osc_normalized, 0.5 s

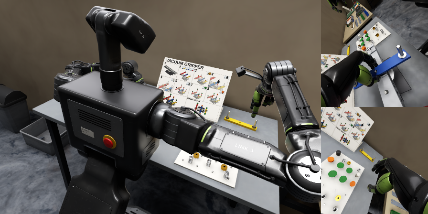R 337 -419 264, 0 0 -100, 100 0 0, 45, tips 15 17 124, 24 77 126, 6 77 126, -10 40 66, -22 39 59. L 327 48 111, 0 0 -100, 0 100 0, 25, tips 15 -25 124, 23 -65 125, 6 -65 125, -10 -43 56, -22 -42 51. Base. Camera -411 -358 660, 77 35 -53, 44 -89 6

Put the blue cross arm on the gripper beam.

[0.000, 0.000, 0.000, 0.000, 0.000, 0.000, 0.05, 0.000, 0.000, 0.000, 0.000, 0.000, 0.000, 0.000, 0.000, 0.000, 0.000, 0.000, 0.000, 0.000, 0.000, 0.000, 0.000, 0.002, -0.047, 0.000, 0.000, 0.000, 0.79, 0.000, 0.000, 0.000, 0.000, 0.000, 0.000, 0.000, 0.000, 0.000, 0.000, 0.000, 0.000, 0.000, 0.000, 0.000, 0.000, 0.000, 0.000]
